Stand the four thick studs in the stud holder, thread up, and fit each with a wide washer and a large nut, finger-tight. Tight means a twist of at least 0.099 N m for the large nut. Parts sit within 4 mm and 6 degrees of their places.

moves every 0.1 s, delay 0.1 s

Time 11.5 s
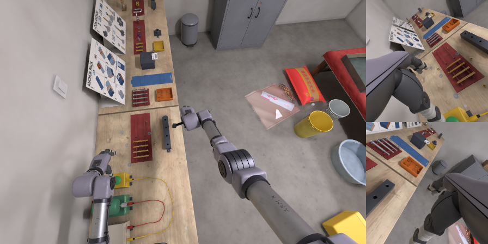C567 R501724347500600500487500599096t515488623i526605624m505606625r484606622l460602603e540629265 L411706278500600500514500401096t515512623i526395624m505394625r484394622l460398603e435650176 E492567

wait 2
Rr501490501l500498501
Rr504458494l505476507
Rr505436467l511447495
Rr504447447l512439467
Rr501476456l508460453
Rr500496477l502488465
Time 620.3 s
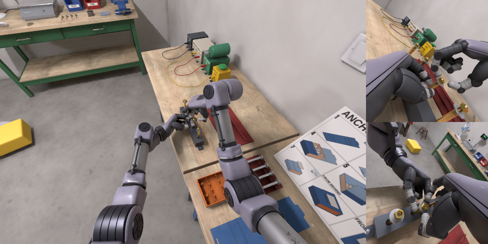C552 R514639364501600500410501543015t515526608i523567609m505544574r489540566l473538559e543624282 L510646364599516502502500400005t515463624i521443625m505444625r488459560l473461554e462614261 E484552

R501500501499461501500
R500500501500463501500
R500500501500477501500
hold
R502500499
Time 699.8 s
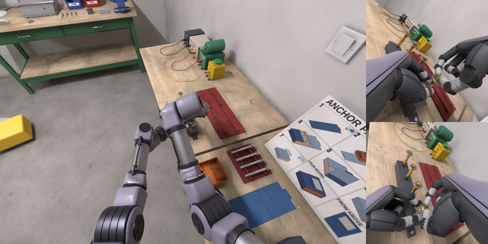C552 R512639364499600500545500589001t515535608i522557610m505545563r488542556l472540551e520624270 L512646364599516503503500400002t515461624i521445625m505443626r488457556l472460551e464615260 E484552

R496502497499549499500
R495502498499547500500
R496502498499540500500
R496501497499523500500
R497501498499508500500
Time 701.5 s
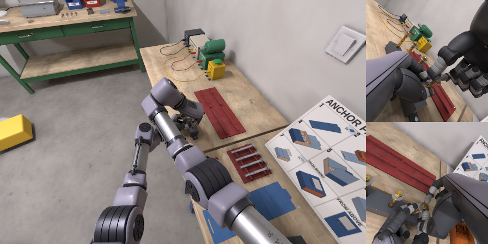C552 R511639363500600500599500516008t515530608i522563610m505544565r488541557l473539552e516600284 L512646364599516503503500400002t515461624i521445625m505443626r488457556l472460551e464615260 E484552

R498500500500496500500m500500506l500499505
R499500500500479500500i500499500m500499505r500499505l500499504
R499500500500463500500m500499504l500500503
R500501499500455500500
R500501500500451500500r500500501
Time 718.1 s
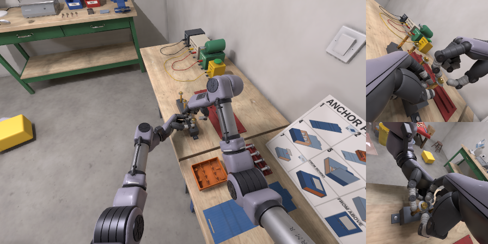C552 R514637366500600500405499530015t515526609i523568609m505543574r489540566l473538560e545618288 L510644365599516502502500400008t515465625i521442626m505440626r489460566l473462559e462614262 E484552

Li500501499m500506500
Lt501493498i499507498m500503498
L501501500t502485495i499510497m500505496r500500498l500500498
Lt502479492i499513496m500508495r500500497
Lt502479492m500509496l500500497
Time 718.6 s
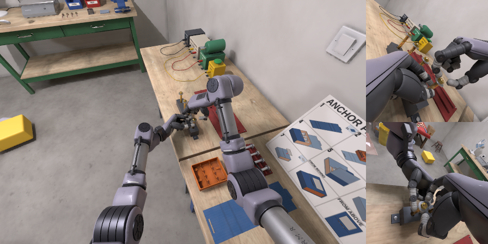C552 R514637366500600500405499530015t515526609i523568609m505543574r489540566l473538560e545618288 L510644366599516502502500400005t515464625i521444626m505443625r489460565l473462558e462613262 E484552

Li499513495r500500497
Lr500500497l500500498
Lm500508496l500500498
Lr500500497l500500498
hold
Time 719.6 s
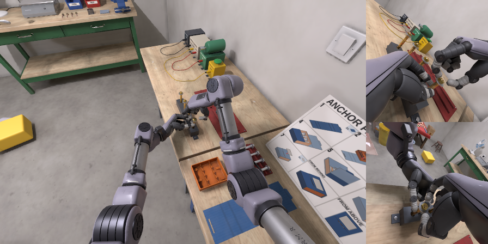C552 R513637366500600500405499530015t515526609i523568609m505543574r489540566l473538560e545618288 L510644366599516502502500400004t515463625i521444626m505444625r488459557l473461553e462613263 E484552

L503501499
L504501499
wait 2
R504502500500496500500
R506503501500492500500
R506502501500494500500
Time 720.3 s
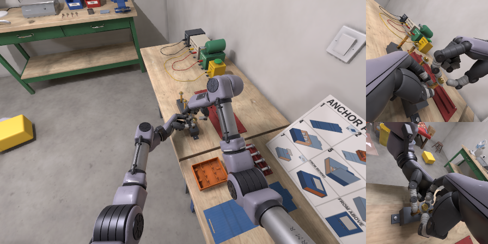C552 R514637366499600500404499528015t515526609i523568609m505543574r489540566l473538560e546617288 L510644366599516502502500400004t515463625i521444626m505444625r488458556l472460551e462613263 E484552

R504502500
R504501499
R505501499 Lt503480492m500506497r500499500l500499500
R507501499i500498501
R508502499i500497500
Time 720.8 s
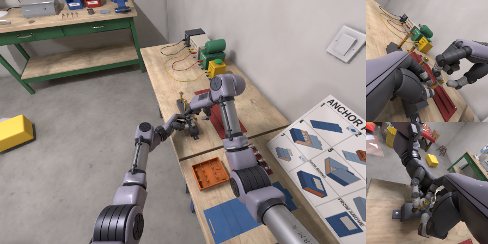C552 R516638367499600500403499523016t515526609i523569610m505543574r489540566l473538560e548617289 L510644366599516502502500400004t515463625i521444626m505444625r488458556l472460551e462613263 E484552

R510502499500500499500
R512503498i499494499
R513504498i499492499
R514504498i499489498
R514505498i499486497
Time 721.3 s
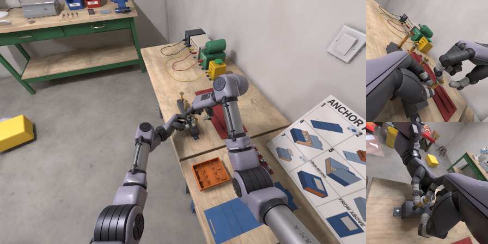C552 R518637366499600501403499522019t515525609i523576612m505543574r489540566l473538560e550617289 L511644366599516502502500400004t515463624i521444626m505444625r488457556l472460551e463613263 E484552

R514506498i498483496
R515506498i498480494
R516506498i498478493
Ri498475492
R515507499i498473491
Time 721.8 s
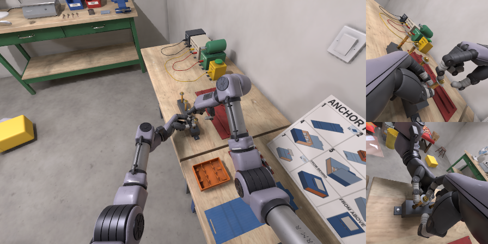C552 R520637366498600501403497522021t515525609i524579612m505543574r489540566l473538560e552618289 L511644366599516502502500400004t515463624i521444626m505444625r488457556l472460551e463613263 E484552

R516507500i497471489
R516507501i497470488
R516507501i497468487
R517507502i497469486
R518507502 Lt502485495m500504499
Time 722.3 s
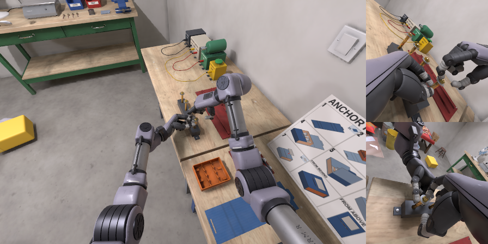C552 R519637367497600501402497522020t515525609i524578612m505543574r489540566l473538560e552617289 L510644366599516502502500400001t515461624i521444626m505445624r488457556l472460551e463613263 E484552

R520507502i497470485 Lt501496499i499507498m500502500r500500501
Ri498471485 Lt501500500i500505498m500500501r500501502l500501502
Lr500502504l500502503
Ll500502503
Ri498471485 Lr500501503l500501502
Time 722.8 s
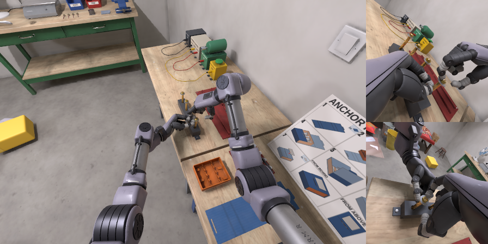C552 R519637367497600501402497522019t515526609i524576611m505543574r489540566l473538560e552617290 L510644366599517502502500400000t515456622i521446625m505446624r488458558l472461553e463613263 E484552

Lm500500499
Ll500500501
hold
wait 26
R521506501499505497500
R521506501499509497500
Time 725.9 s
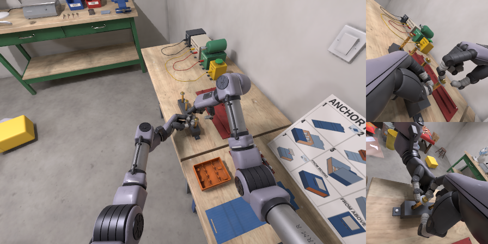C552 R519637367497600501402497522019t515526609i524576611m505543574r489540566l473538560e552617290 L510645366599517502502500400000t515456622i521446625m505446624r488459561l473461555e463613263 E484552

R521506501500510497500
R521505501500510497500i498471485
R521506500500510497500
R520506499500509497500
R515504498499506498500i499482490
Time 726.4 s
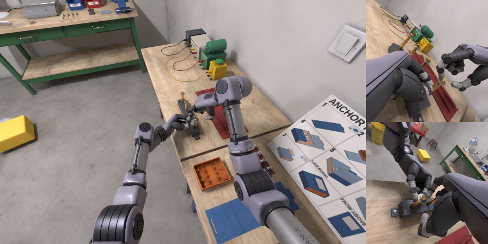C552 R521638368498600501407498538014t515526609i523567608m505543574r489540566l473538560e552620287 L510644366599517502502500400000t515457622i521447625m505446624r488459561l473461555e463613263 E484552

Ri501511508 Lt501498500
R500499501500500500500i501517512 Lm500501500
Ri501516509
R503500499500499500500i501509504
R503496501500494500500
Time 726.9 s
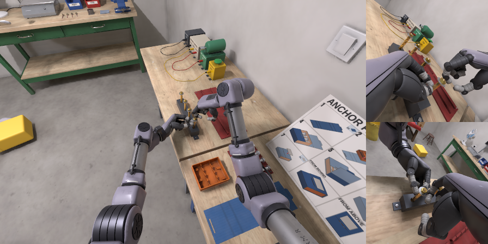C552 R523638367499600500409499542013t515526609i522563608m505543574r489540566l473538560e552622286 L509644366599517503503500400000t515457623i521447625m505446624r488459561l473461555e462613263 E484552

R502492502500488500500
R500490503500486499500
R498491501500486499500
R494494500500486500500
R492497499500486500500
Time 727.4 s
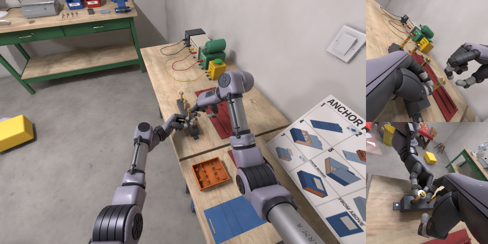C552 R522635368500600500403500523015t515526609i523567609m505543574r489540566l473538560e552615291 L509644366599516503503500400000t515457623i521447625m505446624r488459561l473461555e462613263 E484552

R490498498500486500500
R489499498500486500500
R489500498500486500500
R491501499500486500500
R495504500500486500500
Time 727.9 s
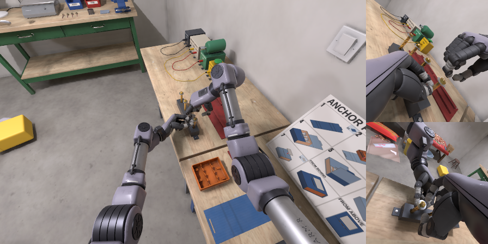C552 R516634367499600500400499497015t515526609i523567609m505543574r489540566l473538560e547607295 L509644366599516503503500400000t515457623i521447625m505446624r489459561l473461555e462613263 E484552

R497505501500486500500
R498505502500486499500
R499504502500487499500
R501503501500492500500
R502503500
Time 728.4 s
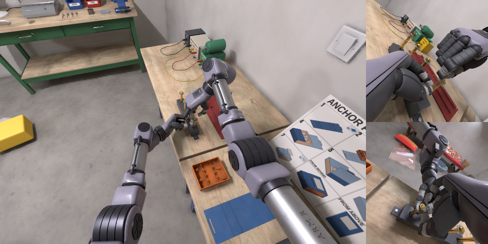C552 R512636368500600500404500470015t515526609i523567609m505543574r489540566l473538560e543592300 L509644366599516503503500400000t515457623i521447625m505446624r488459561l473461555e462613263 E484552

hold
hold
R503500500
hold
hold
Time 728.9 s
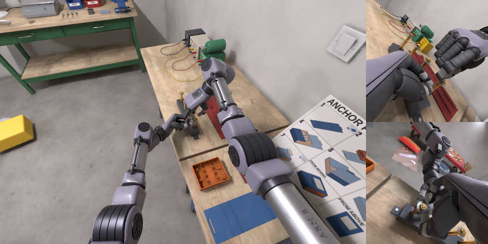C552 R512637368499600500405499468015t515526609i523567609m505543574r489540566l473538560e543590300 L509644366599516503503500400000t515457623i521447625m505446624r488459561l473461555e462613263 E484552

R506501500
R509503499
R509503500
R506502501
R505501501
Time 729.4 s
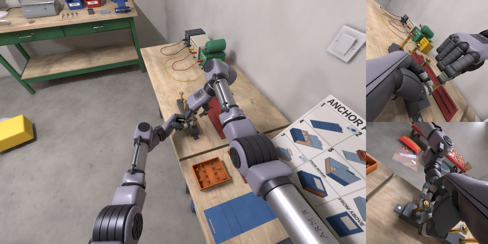C552 R514638368499600500405499468015t515526609i523568609m505543574r489540566l473538560e544592300 L509644366599516503503500400000t515457623i521446625m505446624r488459561l473461555e462613263 E484552

R506501501
R508501502i500498500
R510502503
R511502503i499495500
R512502502i499493499
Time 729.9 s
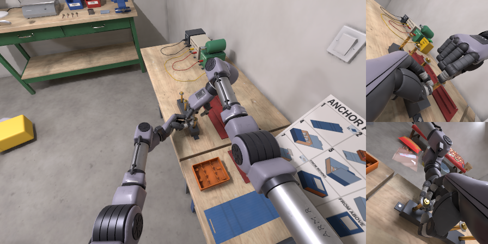C552 R516638369499600500405499468017t515525609i523572610m505543574r489540566l473538560e545589301 L509645366599517503503500400000t515457623i521446625m505446624r488459561l473461555e462613263 E484552

R513503503i499491499
R515504504i499488498
R516504503i499486497
R517504502i498483496
R517504502i498480495
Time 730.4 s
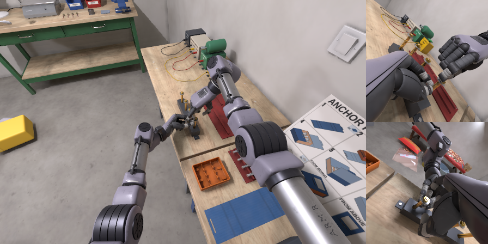C552 R518637370498600499405498468020t515525609i524578612m505543574r489540566l473538560e546582302 L510645366599517503503500400000t515456622i521446625m505446624r488459561l473461555e463613263 E484552

R517505502501500498500i498477494
Ri498474493
Ri497472491
Ri497470490
Ri497469488
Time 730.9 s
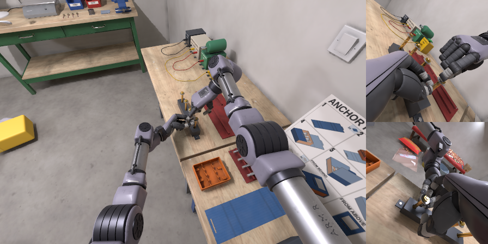C552 R518637370498600500405498467021t515525609i524579612m505543574r489540566l473538560e547582302 L510645366599517503503500400000t515456622i521445625m505445624r488459561l473461555e463612263 E484552

Rt500500499i497468487
hold
R518505502i497469486
Re504496501
Rt500500501
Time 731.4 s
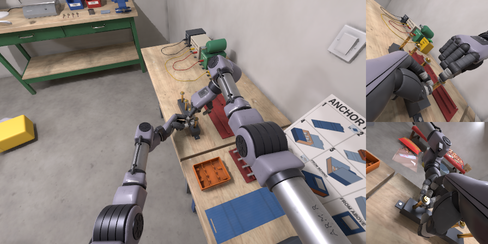C552 R518637370498600500405498468020t515526608i524578611m505543574r489540566l473538560e546583302 L510644366599517503503500400000t515456622i521445626m505445624r488459561l473461555e463612263 E484552

Ri497470486
hold
Ri497470485
hold
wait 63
R520503505500505498500e508520498
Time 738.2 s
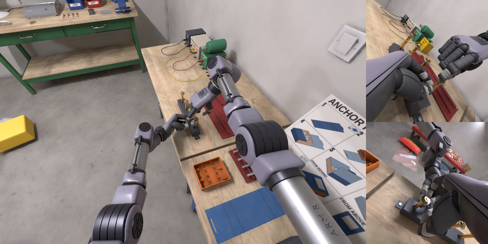C552 R518638370498600500405498467019t515526609i524576610m505543574r489540566l473538560e546581303 L510645366599517503503500400000t515456622i521445626m505445625r488459561l473461555e463612263 E484552

R520504505500508498500
R520504505501509498500
R520503506501508498500
R520503507501508498500
R520503507501507498500
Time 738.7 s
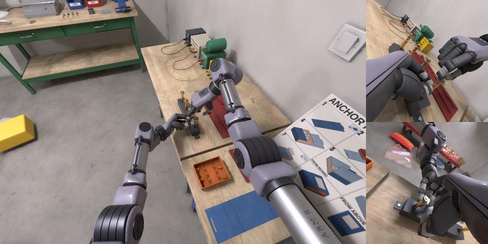C552 R518638370498600500402498479019t515526609i524576610m505543574r489540566l473538560e548594300 L510644366599517503503500400000t515456622i521445626m505444625r488459561l473461555e463613263 E484552

R520503507500506498500
R520503507500505498500
R520503507501504497500
R520503506501504497500
Ri500499502
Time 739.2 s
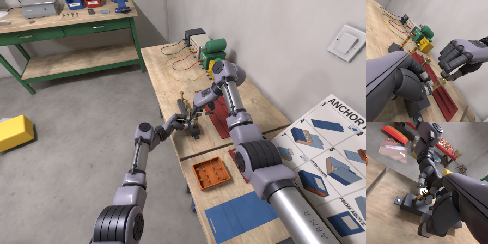C552 R522638372500600500401500487007t515526609i522551599m505543574r489540566l473538560e549597299 L510644366599517503503500400000t515458623i521447625m505446624r488459561l473461555e463613263 E484552

Ri501515511
Ri501517511
Ri501512506
Ri500506503
R502500500i500505502
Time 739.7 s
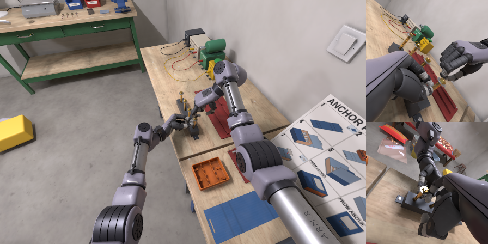C552 R522638372500600500401500488013t515526609i522564608m505543574r489540566l473538560e549598299 L509644366599516503503500400000t515457623i521447625m505446624r488459561l473461555e462613263 E484552

R502497500500499500500
R502493500500498500500i500504501
R501490499500497500500
R499490498500497500500i500499500
R495493496500497500500
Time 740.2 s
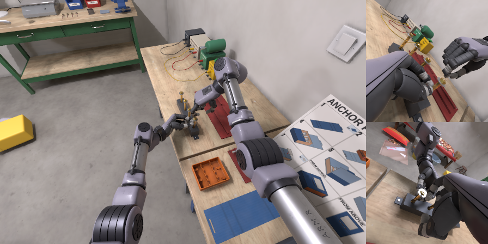C552 R521635372500600500401500485016t515526609i523569610m505543574r489540566l473538560e549596300 L509644366599516503503500400000t515457623i521447625m505446624r488459561l473461555e462613263 E484552

R491496494500497500500i500498499
R489499493500497499500
R489502492500497499500
R491504493500496500500
R495505495500497500500
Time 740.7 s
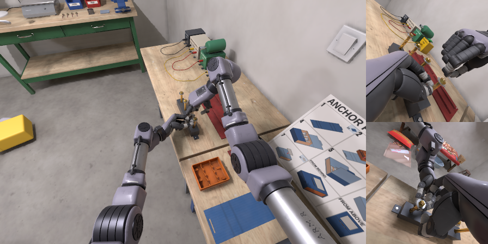C552 R515634368500600500402500479015t515526609i523567609m505543574r489540566l473538560e546597298 L509644366599516503503500400000t515457623i521447625m505446624r488459561l473461555e462613263 E484552

R498506497499498500500
R500507499
R502505500
hold
hold
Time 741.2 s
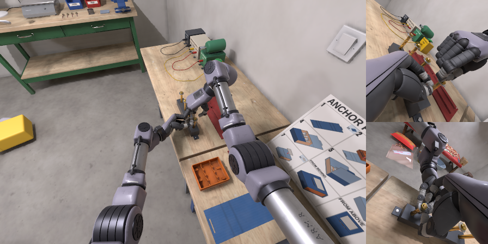C552 R513637367500600500403500477015t515526609i523567609m505543574r489540566l473538560e544598298 L509644366599516503503500400000t515457623i521447625m505446624r488459561l473461555e462613263 E484552

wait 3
R504500500
R505500500
hold
hold
R503501500
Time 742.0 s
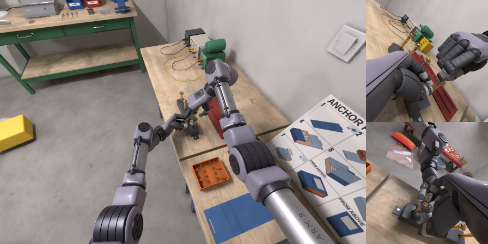C552 R514637367500600500403500477015t515526609i523567609m505543574r489540566l473538560e545598298 L509644366599516503503500400000t515457623i521447625m505446624r489459561l473461555e462613263 E484552

R504502500
R505503501
R505503501
R506502501
R507502501
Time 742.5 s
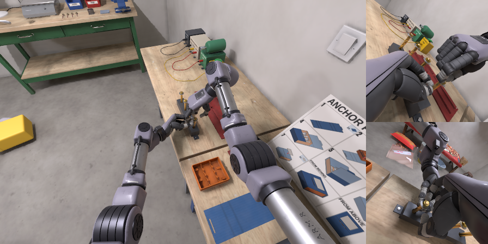C552 R515638368499600500403499477015t515526609i523568609m505543574r489540566l473538560e545598298 L509644366599516503503500400000t515457623i521447625m505446624r488459561l473461555e462613263 E484552

R509502502
R510502502
R511503502i499496500
R512503503i499494500
R514503503i499492500
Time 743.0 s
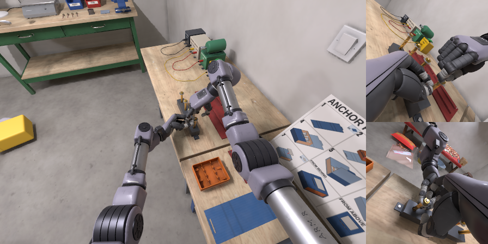C552 R516638369499600500403499476018t515525609i523573610m505543574r489540566l473538560e546596299 L509644366599516503503500400000t515457623i521446625m505446624r488459561l473461555e462613263 E484552

R515504503i499489499
R516505504i499486498
R516505504i498483497
R516506504501501498500i498480496
R516506504501503498500i498478495
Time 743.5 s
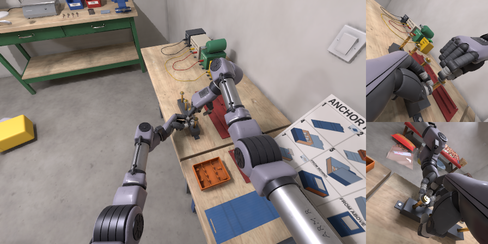C552 R518637370498600499403498476021t515525609i524579612m505543574r489540566l473538560e548593300 L510644366599516503503500400000t515456622i521445625m505445624r488459561l473461555e463613263 E484552

R516506505501504498500i498475494
R516507505500504498500i498473492
R516506505500505498500i497472491 L509499499
R516507503500504497500i497470489
R516506503501503497500i497470488
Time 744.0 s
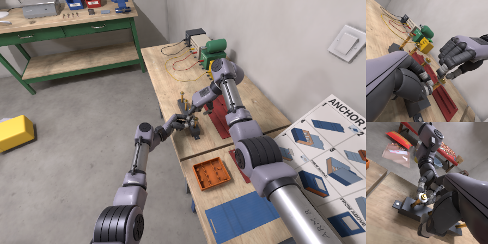C552 R518637371497600499402497482020t515526609i524578612m505543574r489540566l473538560e548594300 L510644366599516503503500400000t515456623i521445625m505445624r488459561l473461555e463613262 E484552

R516506503
Ri498472487
hold
Ri498473486
hold
